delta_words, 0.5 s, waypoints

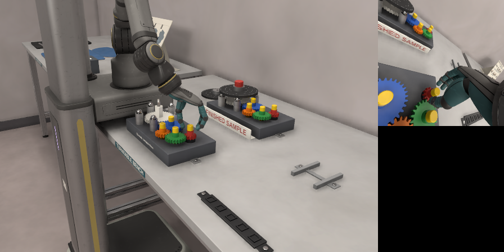R 5 368 861, 0 100 0, 100 0 -8, 29, tips 13 18 105, 18 60 106, 3 60 105. Base. Camera 457, 0 40 92, 100 0 0

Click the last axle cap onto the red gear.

R left 1 down 1 ccw 1 close 12t499507500i500494500m500495500
